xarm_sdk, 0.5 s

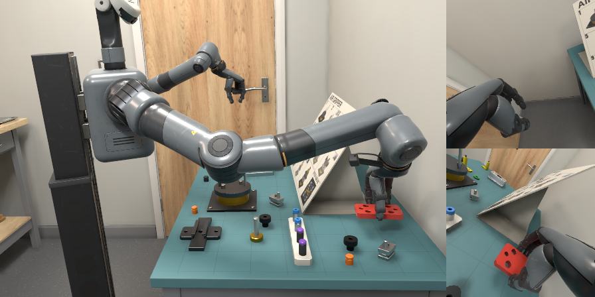R 595 -494 64, 1 0 -100, 45 89 0, 46, tips 17 13 124, 26 76 125, 6 76 125, -15 76 121. L 515 289 224, 1 0 -100, -98 -17 -1, 8, tips 17 -29 124, 25 -64 125, 6 -43 75, -13 -40 67. Base. Camera 37 -1168 467, 26 92 -28, 96 -29 -6
right.set_servo_cartesian([594.9, -494.4, 64.2, 179.9, 0.6, 153.3])
right.set_gripper_position(409)
right.move_thumb(16.6, 13.3, 123.6)
right.move_index(26.2, 75.9, 124.7)
right.move_middle(5.6, 76.1, 124.8)
right.move_ring(-15.2, 76.1, 121.0)
left.set_servo_cartesian([514.9, 288.8, 224.1, -179.5, 0.0, -79.9])
left.set_gripper_position(74)
left.move_thumb(16.7, -28.7, 123.9)
left.move_index(25.0, -63.8, 124.8)
left.move_middle(5.6, -43.4, 74.9)
left.move_ring(-13.1, -40.3, 66.5)
base.move(0.0, 0.0, 0.0)

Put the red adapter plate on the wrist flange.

right.set_servo_cartesian([594.8, -494.7, 97.6, 179.6, 0.3, 153.3])
right.set_gripper_position(276)
right.move_thumb(18.7, 41.1, 117.7)
right.move_index(25.2, 60.2, 121.8)
right.move_middle(5.6, 66.6, 122.6)
right.move_ring(-15.2, 72.0, 120.3)
left.set_servo_cartesian([514.8, 289.0, 224.1, -179.5, 0.0, -79.9])
left.move_thumb(16.8, -28.8, 124.0)
left.move_index(24.9, -63.3, 124.8)
left.move_middle(5.6, -43.5, 74.3)
left.move_ring(-13.2, -40.3, 66.6)
